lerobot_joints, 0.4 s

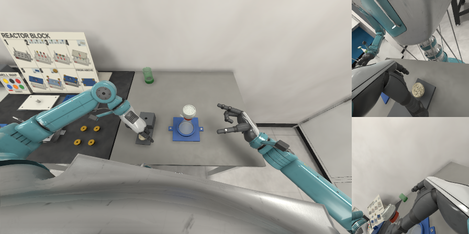R joints -2 53 -31 119 -12 14 140, 375 -112 153, 0 100 0, 100 0 0, 72, tips 15 -13 123, 15 104 124, 6 44 74. L joints 23 54 -34 123 89 -82 -65, 290 199 56, 0 0 -100, 37 93 0, 72, tips 15 12 123, 15 -105 124, 6 -44 75. Torso joints 348. Base. Head 11 59. Camera 121 12 538, 50 9 -86, 18 -98 0
{"right_j1.pos": -1.5, "right_j2.pos": 53.4, "right_j3.pos": -30.7, "right_j4.pos": 119.4, "right_j5.pos": -12.4, "right_j6.pos": 13.9, "right_j7.pos": 140.4, "right_grip.pos": 75, "right_thumb_x.pos": 15.2, "right_thumb_y.pos": -12.5, "right_thumb_z.pos": 122.9, "right_index_x.pos": 15.4, "right_index_y.pos": 104.5, "right_index_z.pos": 124.1, "right_middle_x.pos": 6.1, "right_middle_y.pos": 43.6, "right_middle_z.pos": 74.2, "left_j1.pos": 23.2, "left_j2.pos": 54.3, "left_j3.pos": -34.2, "left_j4.pos": 123.0, "left_j5.pos": 88.6, "left_j6.pos": -82.5, "left_j7.pos": -64.6, "left_grip.pos": 75, "left_thumb_x.pos": 15.0, "left_thumb_y.pos": 12.5, "left_thumb_z.pos": 122.9, "left_index_x.pos": 15.1, "left_index_y.pos": -105.2, "left_index_z.pos": 123.5, "left_middle_x.pos": 6.3, "left_middle_y.pos": -43.6, "left_middle_z.pos": 74.8, "t1.pos": 348.4, "forward.pos": 0.0, "left.pos": 0.0, "turn_left.pos": 0.0, "pan.pos": 10.6, "tilt.pos": 59.2}

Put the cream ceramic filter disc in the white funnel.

{"right_j1.pos": -1.5, "right_j2.pos": 53.4, "right_j3.pos": -30.7, "right_j4.pos": 119.4, "right_j5.pos": -12.4, "right_j6.pos": 13.9, "right_j7.pos": 140.4, "right_grip.pos": 74, "right_thumb_x.pos": 15.3, "right_thumb_y.pos": -12.5, "right_thumb_z.pos": 122.9, "right_index_x.pos": 15.5, "right_index_y.pos": 105.3, "right_index_z.pos": 124.1, "right_middle_x.pos": 6.0, "right_middle_y.pos": 43.1, "right_middle_z.pos": 74.9, "left_j1.pos": 23.1, "left_j2.pos": 54.0, "left_j3.pos": -34.5, "left_j4.pos": 122.5, "left_j5.pos": 88.2, "left_j6.pos": -82.3, "left_j7.pos": -65.0, "left_grip.pos": 68, "left_thumb_x.pos": 15.0, "left_thumb_y.pos": 5.7, "left_thumb_z.pos": 124.5, "left_index_x.pos": 15.0, "left_index_y.pos": -101.5, "left_index_z.pos": 125.1, "left_middle_x.pos": 6.6, "left_middle_y.pos": -43.3, "left_middle_z.pos": 73.9, "t1.pos": 348.4, "forward.pos": 0.0, "left.pos": 0.0, "turn_left.pos": 0.0, "pan.pos": 10.6, "tilt.pos": 59.2}
